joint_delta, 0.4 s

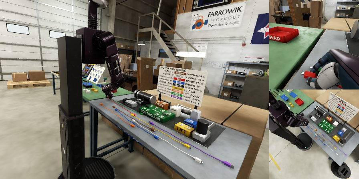R joints 28 -6 -99 63 -25 -41 133, 324 256 26, -3 62 -78, 100 6 0, 3, tips 13 28 104, 13 49 105, 6 37 56, -8 33 50, -18 33 45. Torso joints 899. Base. Camera -332 -933 463, 64 73 -24, 77 -64 8

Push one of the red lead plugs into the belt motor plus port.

R565525567747713262189497t501511497i502488496m500501497r500501497l500501498 B500500500
